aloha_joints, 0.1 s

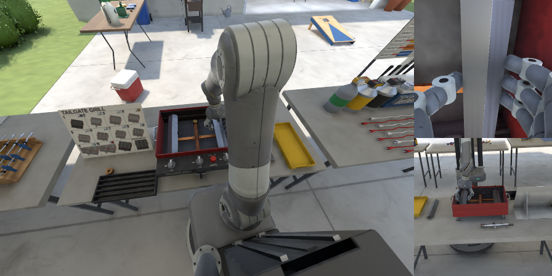R joints -7 17 -11 119 -23 53 86, 503 -68 131, -2 -17 -99, -13 -98 17, 52, tips 0 -39 176, 30 36 178, 0 36 178, -30 36 178. Torso joints 654. Base. Head -15 55. Camera 10 138 773, 55 -15 -82, -26 -97 0
[-0.122, 0.295, -0.193, 2.083, -0.400, 0.917, 1.508, 0.34, 0.000, -0.039, 0.176, 0.030, 0.036, 0.178, 0.000, 0.036, 0.178, -0.030, 0.036, 0.178, 0.654, 0.000, 0.000, 0.000, -0.263, 0.960]

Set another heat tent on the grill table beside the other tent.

[-0.123, 0.287, -0.194, 2.080, -0.404, 0.931, 1.503, 0.24, 0.000, -0.024, 0.172, 0.030, 0.028, 0.177, 0.000, 0.028, 0.177, -0.030, 0.028, 0.177, 0.655, 0.000, 0.000, 0.000, -0.265, 0.959]
